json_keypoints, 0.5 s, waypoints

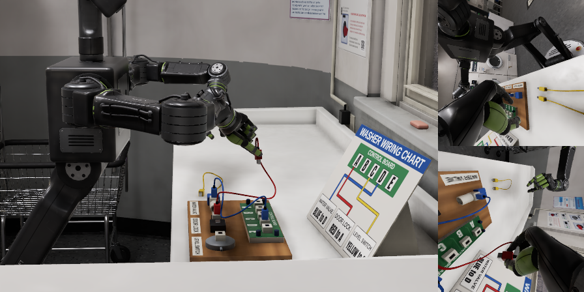R 453 -18 1055, 74 5 -67, -14 99 -8, 4, tips 12 34 125, 17 60 126, 7 45 63, -10 43 56, -22 42 51. L 344 320 1033, 40 -41 -82, 72 69 0, 17, tips 15 -24 125, 15 -70 126, 7 -43 74, -10 -40 66, -22 -39 59. Base. Camera 376 -1820 1478, -1 98 -22, 100 1 0
{"right": {"points": [363.6, -24.2, 1134.6, 454.6, -29.8, 1055.6, 451.3, -6.5, 1053.7], "thumb": [12.1, 33.9, 124.6], "index": [16.8, 60.2, 126.3], "middle": [6.7, 44.9, 62.8], "ring": [-9.8, 42.8, 55.7], "little": [-21.9, 42.0, 50.6]}, "left": {"points": [296.6, 368.8, 1131.7, 357.5, 332.6, 1033.1, 330.7, 306.7, 1033.0], "thumb": [15.4, -24.2, 124.5], "index": [15.2, -69.7, 125.5], "middle": [6.6, -43.2, 74.3], "ring": [-9.8, -40.5, 65.9], "little": [-21.5, -39.5, 59.3]}, "base": [0.0, 0.0, 0.000]}

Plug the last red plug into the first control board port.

{"right": {"points": [361.5, 13.0, 1072.4, 453.1, 11.8, 994.3, 451.8, 31.8, 994.9], "thumb": [16.8, 54.8, 117.3], "index": [19.1, 38.7, 118.3], "middle": [6.7, 44.4, 62.8], "ring": [-9.9, 42.4, 55.5], "little": [-21.5, 41.8, 50.9]}, "left": {"points": [297.0, 369.5, 1131.9, 357.9, 333.2, 1033.3, 331.2, 307.4, 1033.3], "thumb": [15.6, -23.6, 124.5], "index": [15.2, -69.9, 125.6], "middle": [6.6, -43.3, 74.5], "ring": [-9.8, -40.5, 65.7], "little": [-21.4, -39.4, 59.0]}, "base": [0.1, 0.0, 0.000]}
